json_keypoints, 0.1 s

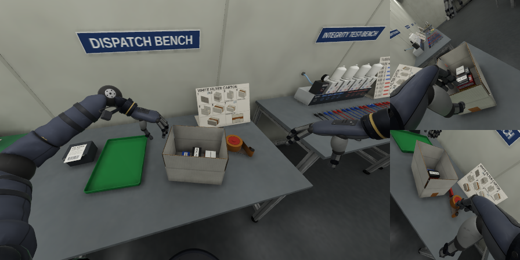R 432 -309 1094, -1 0 -100, 71 70 -1, 96, tips 15 -12 123, 21 105 124, 4 106 125, -12 106 121, -28 104 102. L 514 218 1025, -6 -17 -98, -21 97 -16, 39, tips 15 -19 125, 21 -73 125, 4 -73 125, -12 -73 122, -27 -76 109. Base. Head 7 41. Camera 134 10 1411, 75 9 -66, 12 -99 0
{"right": {"points": [433.0, -308.6, 1214.0, 390.5, -349.5, 1094.5, 473.3, -268.4, 1093.5], "thumb": [14.8, -11.9, 122.8], "index": [20.7, 105.3, 124.3], "middle": [3.7, 106.5, 125.5], "ring": [-12.3, 106.5, 121.3], "little": [-27.9, 104.2, 102.3]}, "left": {"points": [521.2, 239.3, 1143.3, 507.9, 246.7, 1020.7, 520.1, 190.1, 1030.0], "thumb": [15.3, -19.1, 124.6], "index": [21.3, -72.6, 125.4], "middle": [4.0, -72.8, 125.2], "ring": [-12.5, -73.4, 121.7], "little": [-27.4, -75.6, 109.1]}, "base": [0.0, 0.0, 0.000], "head": [0.120, 0.719]}

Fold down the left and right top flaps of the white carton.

{"right": {"points": [462.5, -269.9, 1199.5, 426.0, -315.2, 1079.5, 499.2, -225.1, 1079.5], "thumb": [14.8, -12.1, 122.8], "index": [20.6, 105.5, 124.5], "ring": [-12.2, 106.7, 121.3], "little": [-27.9, 104.3, 102.3]}, "left": {"points": [532.1, 253.3, 1138.4, 522.8, 248.8, 1016.2, 531.8, 200.5, 1027.7], "thumb": [15.3, -23.1, 124.6], "index": [21.4, -67.6, 125.4], "middle": [4.0, -67.8, 125.2], "ring": [-12.5, -68.4, 121.7], "little": [-27.4, -70.6, 109.1]}, "base": [-0.1, 0.0, 0.000]}
